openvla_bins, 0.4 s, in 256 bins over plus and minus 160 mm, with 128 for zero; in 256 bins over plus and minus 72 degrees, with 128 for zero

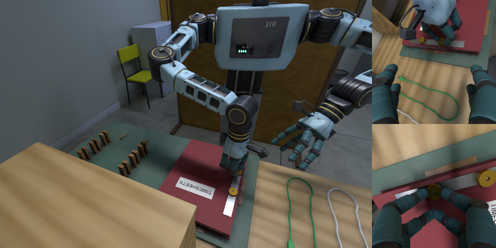R 157 146 591, 4 82 57, -64 46 -61, 17, tips 19 -16 129, 19 18 130, -19 5 126, -19 -5 125. L 299 82 521, -61 75 26, 14 -23 96, 112, tips 18 66 131, 19 -66 131, -19 -67 131, -19 66 131. Base. Camera 519, -5 -82 -57

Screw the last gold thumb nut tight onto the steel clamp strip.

130 127 130 129 147 142 6 128 128 128 128 128 128 128 128 128 128 128 128 128 128 128 128 128 128 255 128 128 128 128 128 128 128 128 128 128 128 128 128 128 128
